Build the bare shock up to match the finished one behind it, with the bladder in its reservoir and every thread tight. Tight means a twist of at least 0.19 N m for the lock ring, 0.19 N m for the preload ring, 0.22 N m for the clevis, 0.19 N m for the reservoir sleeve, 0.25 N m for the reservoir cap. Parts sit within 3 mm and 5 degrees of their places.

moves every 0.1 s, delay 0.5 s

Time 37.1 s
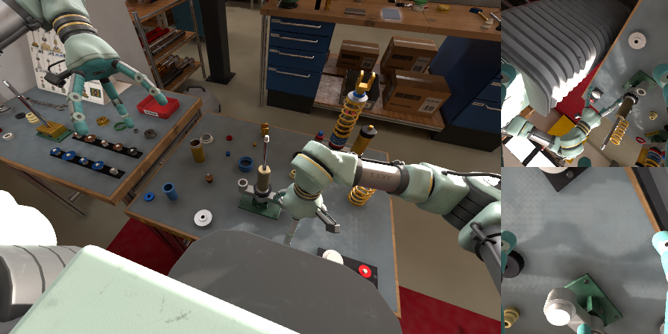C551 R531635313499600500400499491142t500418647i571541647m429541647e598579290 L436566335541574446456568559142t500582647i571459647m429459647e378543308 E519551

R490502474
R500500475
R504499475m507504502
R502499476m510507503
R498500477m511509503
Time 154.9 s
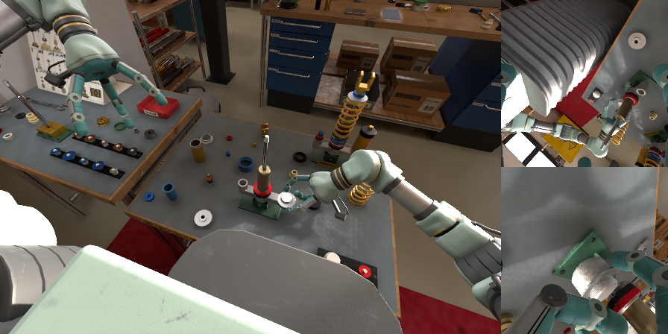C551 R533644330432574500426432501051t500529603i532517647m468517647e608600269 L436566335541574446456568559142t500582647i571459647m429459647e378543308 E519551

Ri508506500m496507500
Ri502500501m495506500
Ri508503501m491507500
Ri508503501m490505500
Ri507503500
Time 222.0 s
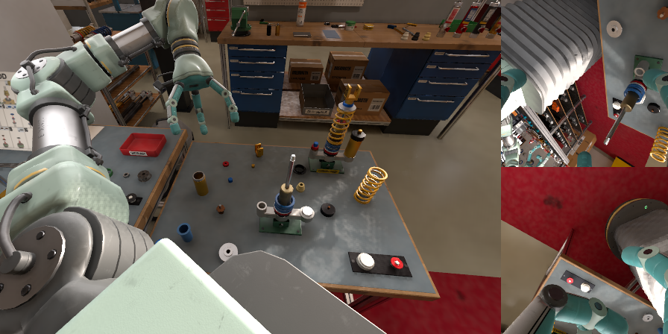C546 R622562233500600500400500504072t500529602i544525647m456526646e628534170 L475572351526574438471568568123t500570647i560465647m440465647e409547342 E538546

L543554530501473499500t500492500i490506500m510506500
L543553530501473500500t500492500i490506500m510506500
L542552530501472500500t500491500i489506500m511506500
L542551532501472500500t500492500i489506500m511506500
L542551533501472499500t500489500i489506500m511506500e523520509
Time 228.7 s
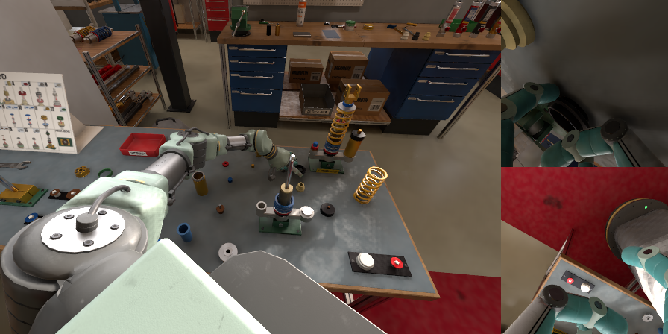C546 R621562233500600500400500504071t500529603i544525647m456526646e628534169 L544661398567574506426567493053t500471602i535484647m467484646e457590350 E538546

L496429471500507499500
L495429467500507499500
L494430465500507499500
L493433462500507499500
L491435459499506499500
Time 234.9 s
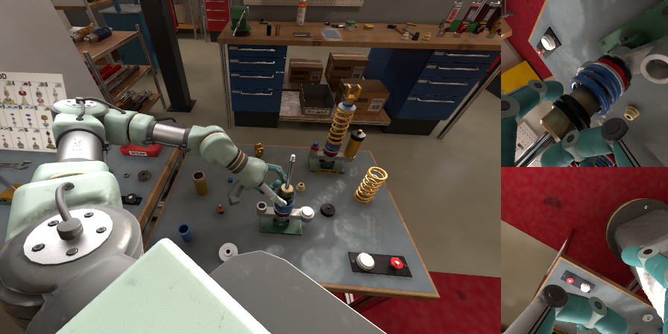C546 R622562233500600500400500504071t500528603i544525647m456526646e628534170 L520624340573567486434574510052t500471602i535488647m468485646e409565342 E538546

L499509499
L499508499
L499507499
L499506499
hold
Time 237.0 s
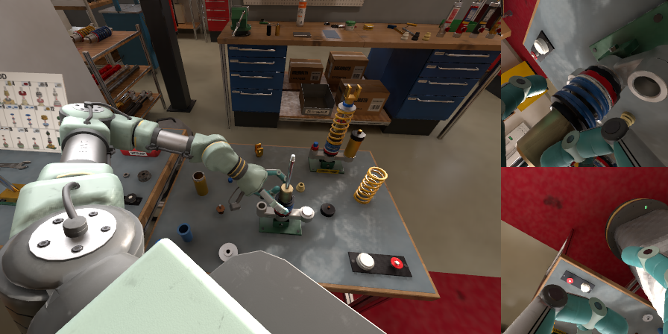C546 R622562233500600500400500504071t500529603i544525647m456526646e628534170 L520629340573567486434574510073t500471602i547477647m453475647e411568343 E538546

hold
L492499500
L484497501
L469493504
L458491506500500501500
L453490507501500506500
L454492506502499512500
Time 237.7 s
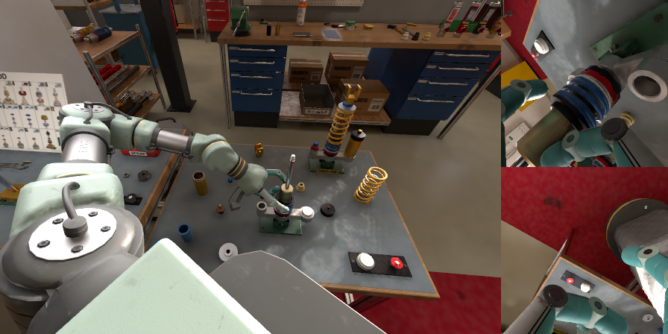C546 R622562233500600500400500504071t500528603i544525647m456526646e628534170 L520629340573567486434574510071t500471602i544475647m456475647e410567342 E538546

L459495505503499518500
L463500505504498522500
L466504506505498525500
L466507506505497526500
L466510506505497527500
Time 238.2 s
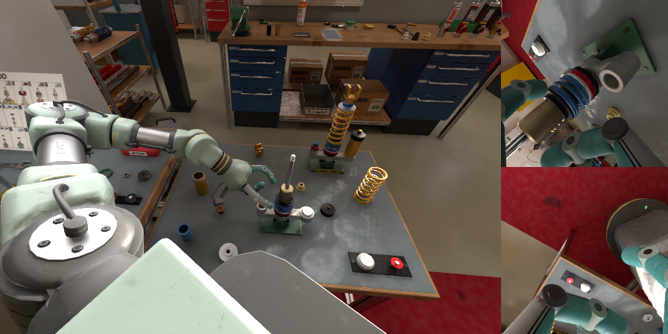C546 R622562233500600500400500504071t500529603i544525647m456526646e628534170 L505626342570570487431571510071t500471602i544475647m456475647e400562335 E538546

L465513506504497526500
L465517506504498526500
L465520506504498526500
L466525506504498526500e516501514
L468528505503497524500
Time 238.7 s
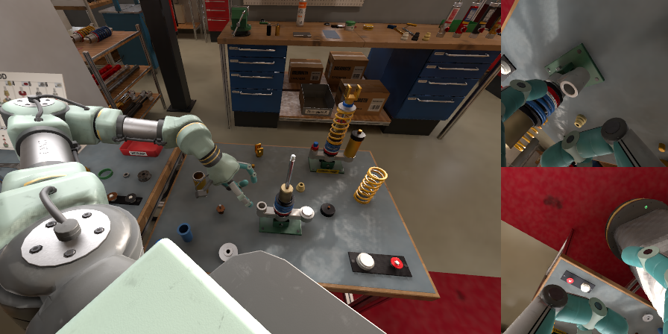C546 R622562233500600500400500504072t500529602i544525647m456526646e628534170 L491628345545589493412546511071t500471602i544475647m456475647e397559334 E538546

L475526504503498520500
L484522503502498515500
L492514501
hold
hold
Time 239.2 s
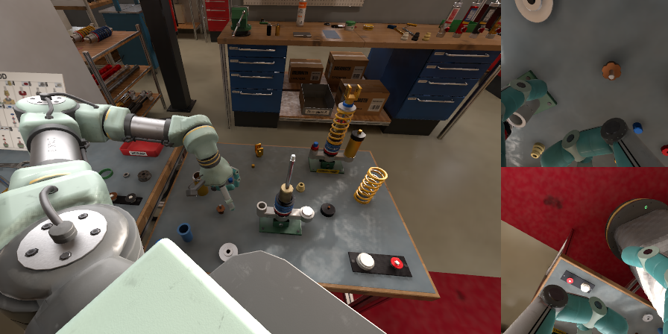C546 R622562233500600500400500504071t500529603i544525647m456526646e628534170 L477636348513599499401513510071t500471602i544475647m456475647e402560338 E538546

hold
hold
Lt500512518i497502500m504502500
Lt500550544i490506500m511506500
Lt500550540i490506500
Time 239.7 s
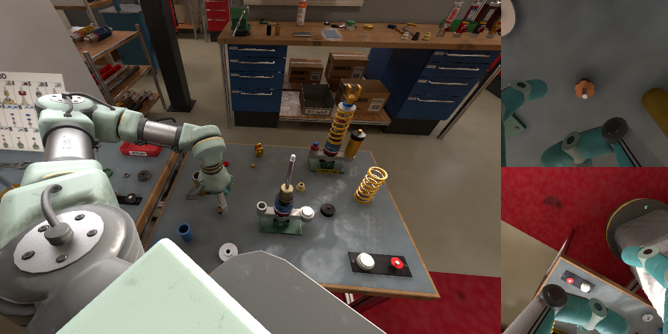C546 R622562233500600500400500504071t500529603i544525647m456526646e628534170 L472641348500600500400500508071t500471602i544475647m456475647e406561340 E538546

Li490506500m511506500
Li489506500m511506500
Li489506500m511506500
Li489506500m511506500
Lt500497499i498501499m502501499
Lt500493498i495503497m505503497
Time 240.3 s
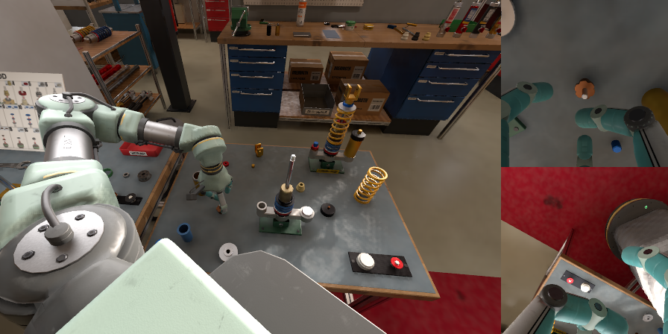C546 R622562233500600500400500504072t500529602i544525647m456526646e628534170 L472641348500600500400500508049t500516644i535480647m465480647e406561340 E538546

Lt500499500i497502499m502501499
Lt500497499i492505498m508505498
Lt500494497i488507496m512507496
L499502500t500504501i500500502m499500502
L499508500t500506502i504498503m496497503
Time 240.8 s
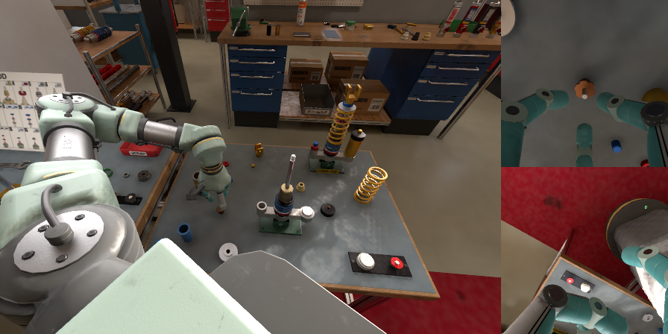C546 R622562233500600500400500504072t500529602i544525647m456526646e628534170 L472641348500600500400500508034t500522646i523486646m477487646e406561340 E538546

L499515499
L499523499
L499528498i501499500
L499527499m499500500
L499523498
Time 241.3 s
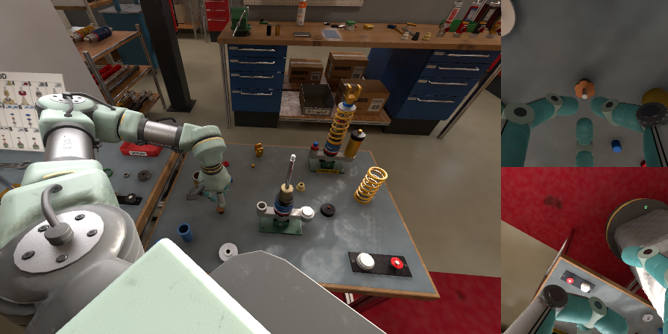C546 R622562233500600500400500504071t500528603i544525647m456526646e628534170 L472641348500600500400500508016t500516644i514492644m486492644e406561340 E538546

hold
L499508499
hold
hold
hold
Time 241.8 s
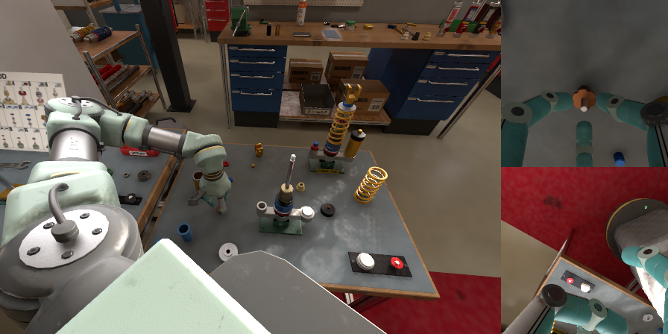C546 R622562233500600500400500504071t500529603i544525647m456526646e628534170 L472650348500600500400500508030t500523647i520489647m480488647e408565341 E538546

hold
Lt500496500i496502500m504502500
Lt500495500i495503500m505503500
Lt500495500
Lt500495500i495503500m505503500
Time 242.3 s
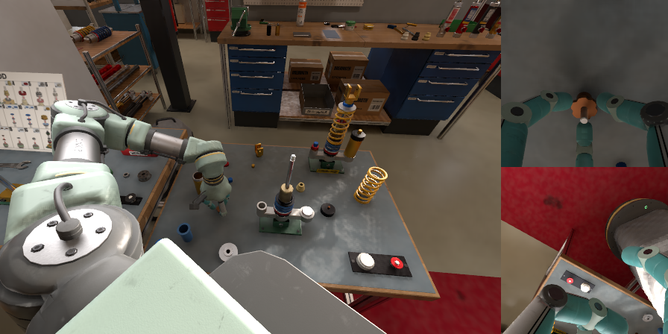C546 R622562233500600500400500504072t500529602i544525647m456526646e628534170 L472652348500600500400500508030t500523647i520489647m480488647e408565341 E538546

Lt500495500i495503500m505503500
Lt500495500i495503500m506503499
L499500499t500495500i494503499m507504499
L500494500t500499500i496502499m505502499
L503484499t500495497i492505495m509505495
L513470498t500490494i486508491m515508491
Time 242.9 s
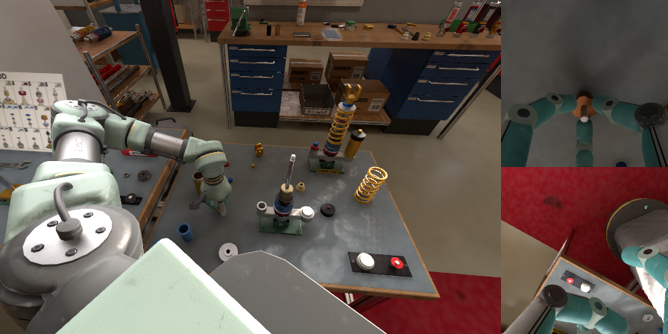C546 R622562233500600500400500504072t500529602i544525647m456526646e628534170 L472652348500600500400500508018t500516647i515492647m484491648e408565341 E538546

L524458496500501500500t500486492i481510487m519511487
L536450493i481510488
L544448490e536483522
L552450486e548483526
L557456484
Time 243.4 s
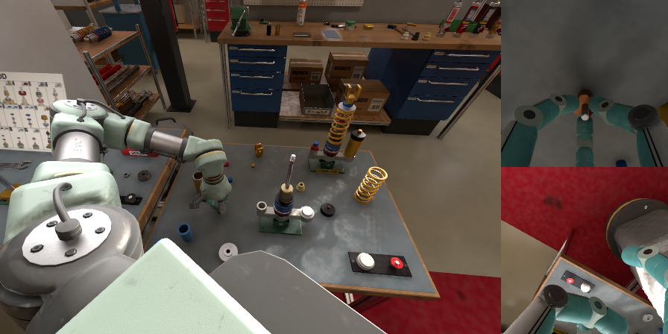C546 R622562233500600500400500504071t500529603i544525647m456526646e628534170 L472649348500600500400500508014t500514647i513493648m486492648e408564341 E538546

L560467483
L558479483
L547493486
L532504490
L517508494
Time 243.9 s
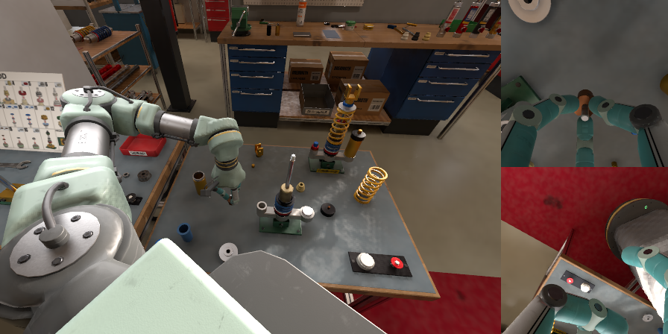C546 R622561233500600500400500504071t500529603i544525647m456526646e628534170 L487630345500600500400500509014t500514647i513493648m486492648e421558349 E538546

L507506497
hold
hold
hold
hold
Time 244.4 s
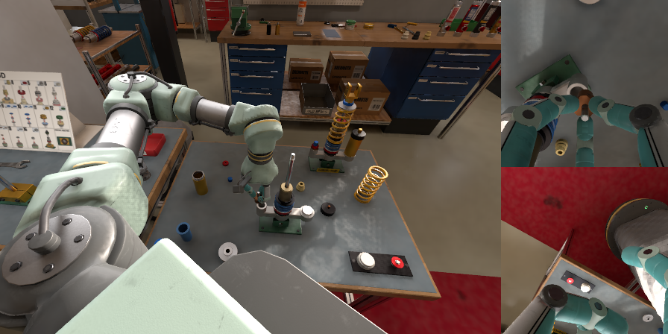C546 R622561233500600500400500504072t500529602i544525647m456526646e628533170 L506624340499600500400499509014t500514647i513493648m486492648e439558355 E538546

L499502500
L499503500
L499505500
L499507501
L500508501
L500508501
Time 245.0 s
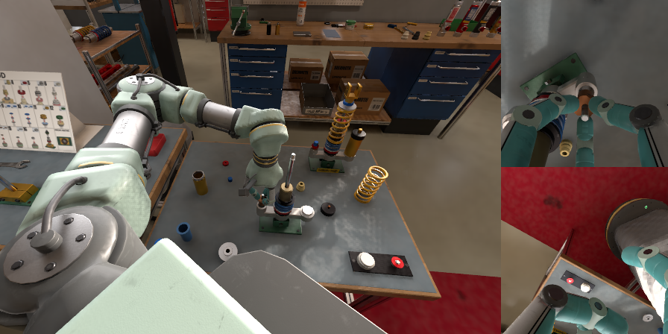C546 R622561233500600500400500504072t500529602i544525647m456526646e628533170 L507625340500600500400500509014t500514647i513493648m486492648e440558355 E538546

L500507500
L499506500
L499506499
L498506499
L498507499
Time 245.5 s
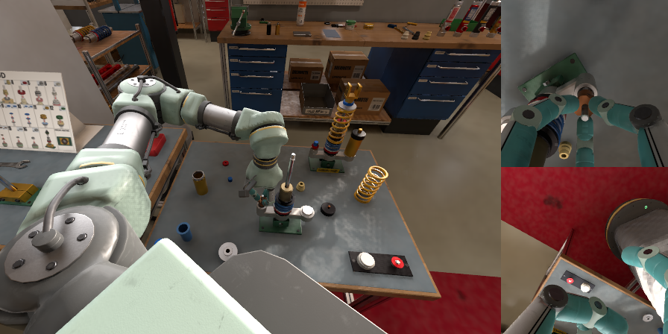C546 R622561233500600500400500504071t500529603i544525647m456526646e628533170 L508627340500600500400500509014t500514647i513493648m486492648e440559355 E538546

L499508499
L499509499
L499510499
L500510499
L500509499
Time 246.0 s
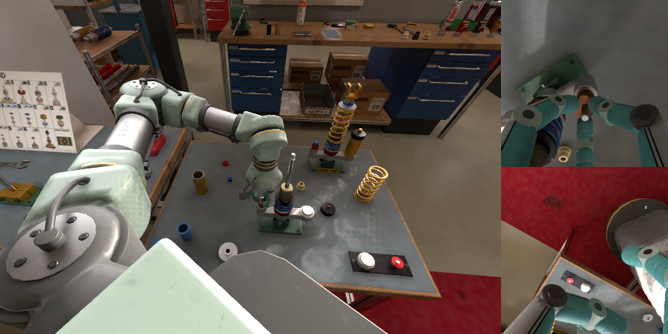C546 R622561233500600500400500504071t500529603i544525647m456526646e628533170 L508629340500600500400500509014t500514647i513493648m486493648e440561355 E538546

L500509499
L499510500
L499510500
hold
hold
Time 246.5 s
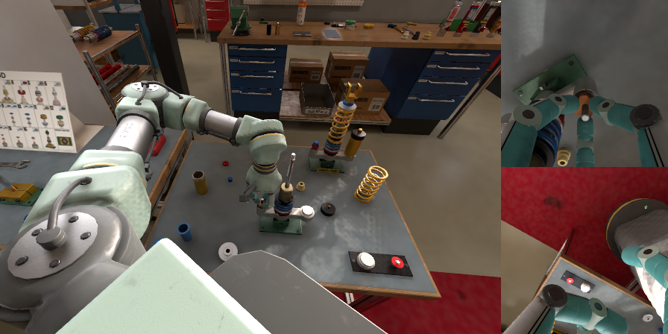C546 R622561233500600500400500504072t500529602i544525647m456526646e628533170 L508631340500600500400500509014t500514647i513493647m485493648e440562355 E538546

hold
L499501500
hold
hold
hold
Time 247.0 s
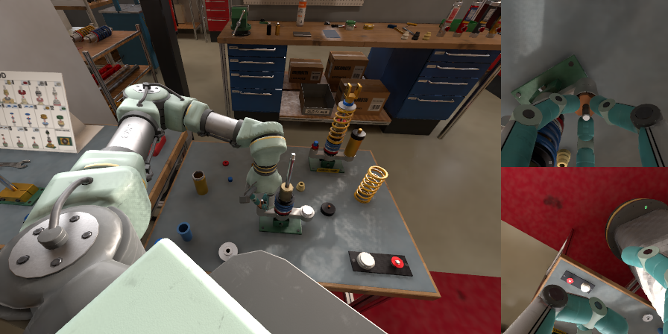C546 R622561233500600500400500504072t500529602i544525647m456526646e628533170 L508633341500600500400500509015t500515647i513494647m485493647e440563355 E538546

hold
hold
hold
hold
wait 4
Lm519510489
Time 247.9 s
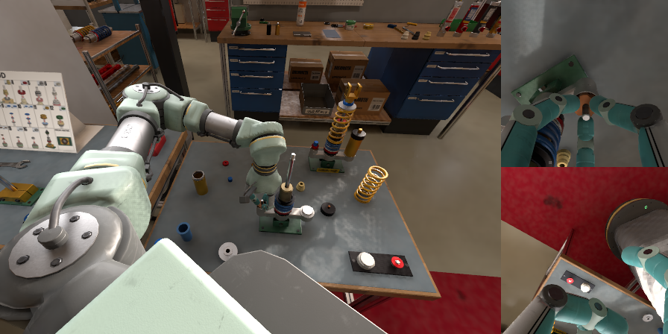C546 R622561233500600500400500504072t500529602i544525647m456526646e628533170 L508633340500600500400500509015t500515647i513493647m486493648e440563355 E538546

L499503499t500492495i488506492m513506492
L499505499t500505498i501498497m500498497
L499506499t500514500i512492499m489492499
Lt500516501i514491500m487491500
Lt500513501i513492501m486491501
Lt500505500i506496500m494496500
Lt500501500i502499500m499499500
L499499499
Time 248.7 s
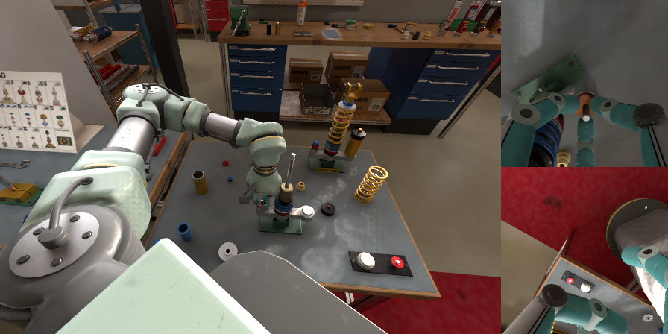C546 R622561233500600500400500504072t500529602i544525647m456526646e628533170 L508633340500600500400500509017t500517645i514493646m485493646e440563355 E538546

L499492500
L498483500
L498476502
L496475505
L489480518
L481486533
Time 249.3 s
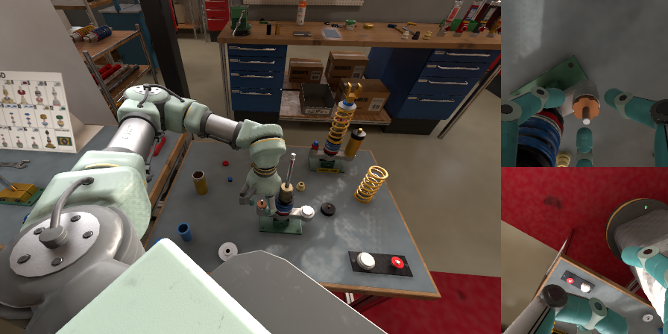C546 R622561233500600500400500504072t500529602i544525647m456526646e628533170 L508634340500600500400500509047t500531647i527484646m473484646e440563355 E538546

L473494549
L468499559
L465504563
L464508564
L464512564
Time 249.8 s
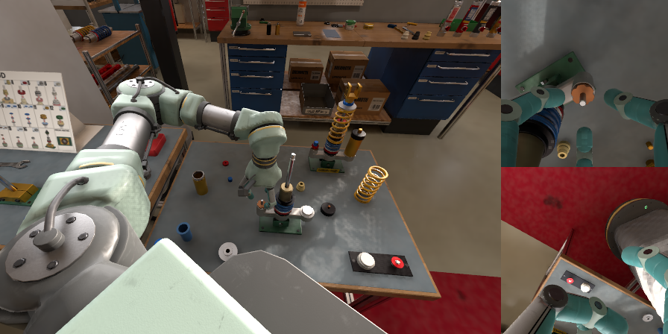C546 R622561233500600500400500504071t500529603i544525647m456526646e628533170 L506626343500600500400500509047t500531647i527485646m473484646e436559355 E538546

L464517565e489499496
L465521565
L464524565
L465529562
L465535558
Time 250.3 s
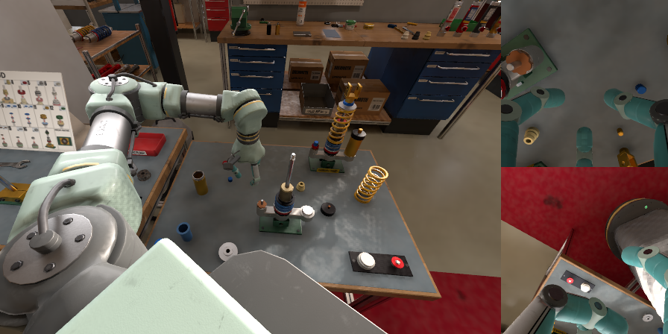C546 R622561233500600500400500504071t500528603i544525647m456526646e628533170 L494626365500600500400500509047t500531647i527485646m473484646e426557351 E538546

L468540553
L473542548
L480538537
L487533525
L493522513
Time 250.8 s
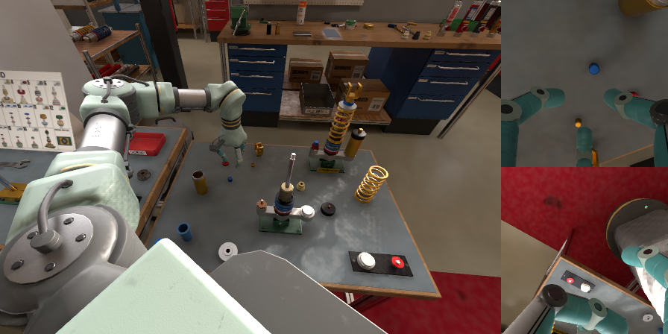C546 R622560233500600500400500504072t500529602i544525647m456526646e628533170 L481634390500600499400500509047t500531647i527485646m473484646e426560351 E538546

hold
hold
hold
hold
hold
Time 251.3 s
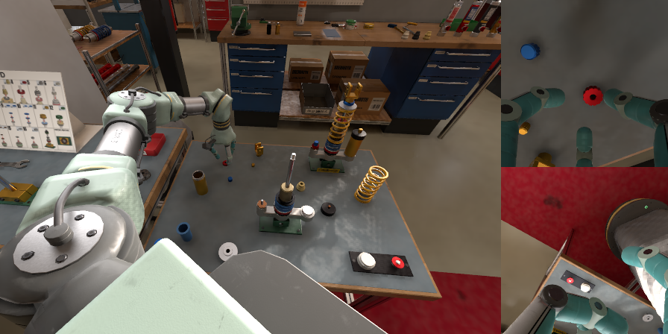C546 R622560233500600500400500504072t500529602i544525647m456526646e628533169 L473647406500600499400500509047t500531647i527485646m473484646e432566352 E538546

hold
hold
hold
L500500499
hold
hold
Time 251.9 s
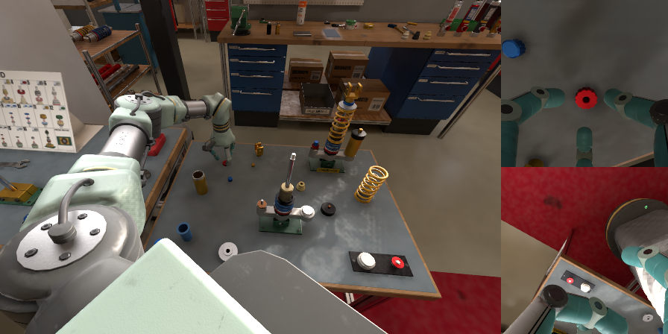C546 R622560232500600500400500504072t500529602i544525647m456526646e628533169 L472650407500600500400500509047t500531647i527485646m473484646e434568352 E538546

hold
L499507500500499500500
L498514500
L498520499
L499520499
L500515499
L500508499
hold
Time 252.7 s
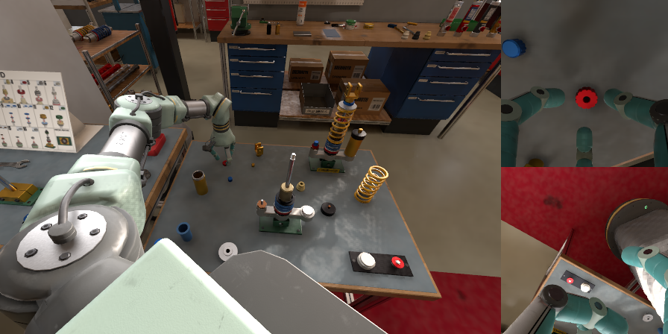C546 R622560233500600500400500504072t500529602i544525647m456526646e628533170 L472651407500600500400500509047t500531647i527485646m473484646e434569353 E538546

hold
Lt500496500i497501500m503502500
Lt500488500i490505500m510506500
L500500499t500488500
L500494498t500488500i490506500m510506500
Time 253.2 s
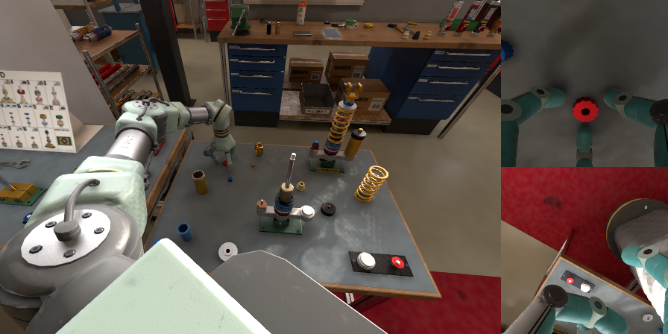C546 R622560232500600500400500504071t500529603i544525647m456526646e628533170 L472657407500600500400500508046t500531647i527485646m473485646e436572352 E538546

L500486496t500492500i490506500m510505500
L503474486t500499499i498501499m502501499
L508466474t500495496i493504495m507504495
L515461459t500491494i488507492m512507492
L522461449t500489495i487508492m513508492
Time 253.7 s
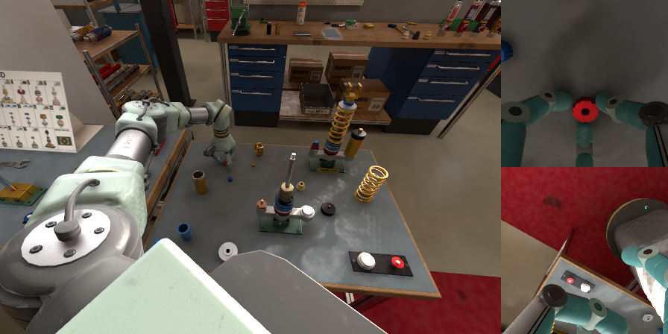C546 R622560233500600500400500504071t500529603i544525647m456526646e628533170 L472656407500600500400500508025t500519647i519489647m482490647e436572352 E538546

L528462442t500490496i487507494
L531464439
L533467438m512507494
L533469437e500485501
L533472435
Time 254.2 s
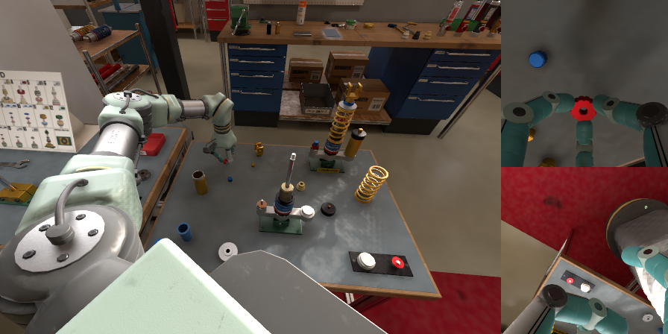C546 R622560232500600500400500504072t500529602i544525647m456526646e628533169 L475646400500600500400500509023t500518646i518490646m483490646e429566351 E538546

L534475433
L536478433
L538482435
L538485437
L535489440
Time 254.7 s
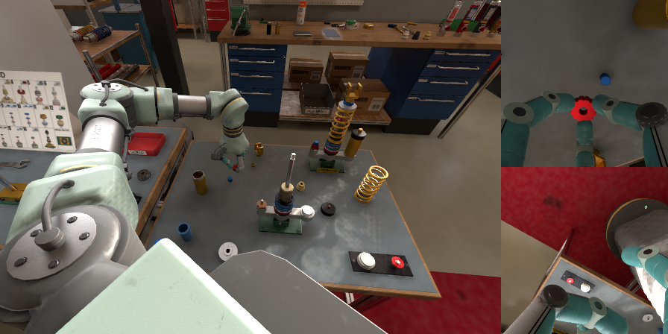C546 R622561233500600500400500504072t500529602i544525647m456526646e628533170 L488631374500600501400500508022t500518646i517490646m483491646e423559350 E538546

L528496451
L520502464
L511504479
Li496503498m505503498
Lt500497499i497502499m504502499
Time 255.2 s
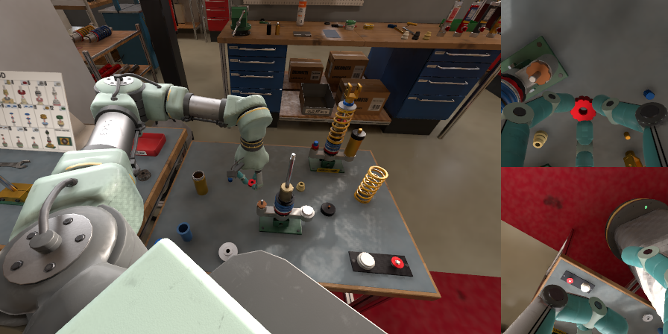C546 R622561233500600500400500504071t500528603i544525647m456526646e628533170 L502624349500600501400500508022t500518646i517490646m483491646e433558354 E538546

L498501501500500500500t500503504i504497505m496497505
Li504497505m496497505
Lt500506503i506497504m494496504
Lt500498499i497502499m503502499
Lt500492496i490506494m510506494
